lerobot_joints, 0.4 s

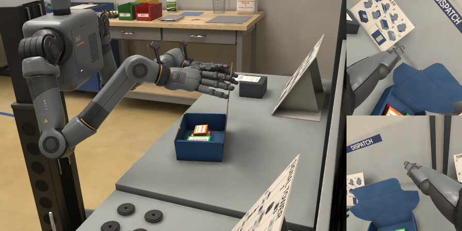R joints 9 24 -6 133 26 -66 68, 578 -158 1077, 38 72 -58, 92 -38 13, 28, tips 58 103 74, 33 143 96, 6 153 101, -22 144 97. L joints -2 14 -17 125 10 -49 97, 584 114 999, 50 -83 -24, -80 -55 24, 28, tips 58 -103 74, 33 -143 96, 6 -153 102, -22 -144 97. Torso joints 655. Base. Camera 744 -1263 1477, -22 89 -41, 98 21 -5
{"right_j1.pos": 8.7, "right_j2.pos": 24.3, "right_j3.pos": -6.4, "right_j4.pos": 132.7, "right_j5.pos": 25.6, "right_j6.pos": -66.3, "right_j7.pos": 68.1, "right_grip.pos": 29, "right_thumb_x.pos": 57.8, "right_thumb_y.pos": 103.1, "right_thumb_z.pos": 73.7, "right_index_x.pos": 33.4, "right_index_y.pos": 142.9, "right_index_z.pos": 96.0, "right_middle_x.pos": 5.6, "right_middle_y.pos": 152.9, "right_middle_z.pos": 101.4, "right_ring_x.pos": -21.9, "right_ring_y.pos": 144.1, "right_ring_z.pos": 96.6, "left_j1.pos": -2.0, "left_j2.pos": 14.1, "left_j3.pos": -17.0, "left_j4.pos": 125.5, "left_j5.pos": 10.3, "left_j6.pos": -48.6, "left_j7.pos": 96.8, "left_grip.pos": 29, "left_thumb_x.pos": 58.0, "left_thumb_y.pos": -103.4, "left_thumb_z.pos": 73.8, "left_index_x.pos": 33.4, "left_index_y.pos": -143.1, "left_index_z.pos": 96.2, "left_middle_x.pos": 5.6, "left_middle_y.pos": -152.5, "left_middle_z.pos": 101.7, "left_ring_x.pos": -21.8, "left_ring_y.pos": -143.9, "left_ring_z.pos": 96.9, "t1.pos": 654.7, "forward.pos": 0.0, "left.pos": 0.0, "turn_left.pos": 0.0}

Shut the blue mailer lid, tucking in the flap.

{"right_j1.pos": 3.3, "right_j2.pos": 16.4, "right_j3.pos": -1.1, "right_j4.pos": 126.5, "right_j5.pos": 32.3, "right_j6.pos": -59.2, "right_j7.pos": 72.5, "right_grip.pos": 30, "right_thumb_x.pos": 57.9, "right_thumb_y.pos": 103.1, "right_thumb_z.pos": 73.7, "right_index_x.pos": 33.7, "right_index_y.pos": 142.9, "right_index_z.pos": 96.0, "right_middle_x.pos": 5.6, "right_middle_y.pos": 152.0, "right_middle_z.pos": 101.8, "right_ring_x.pos": -21.8, "right_ring_y.pos": 144.1, "right_ring_z.pos": 96.6, "left_j1.pos": -2.0, "left_j2.pos": 14.1, "left_j3.pos": -17.0, "left_j4.pos": 125.5, "left_j5.pos": 10.3, "left_j6.pos": -48.5, "left_j7.pos": 96.8, "left_grip.pos": 29, "left_thumb_x.pos": 57.8, "left_thumb_y.pos": -103.5, "left_thumb_z.pos": 73.8, "left_index_x.pos": 33.4, "left_index_y.pos": -143.2, "left_index_z.pos": 96.1, "left_middle_x.pos": 5.6, "left_middle_y.pos": -152.5, "left_middle_z.pos": 101.7, "left_ring_x.pos": -22.3, "left_ring_y.pos": -143.9, "left_ring_z.pos": 96.9, "t1.pos": 654.7, "forward.pos": -0.1, "left.pos": 0.0, "turn_left.pos": 0.0}
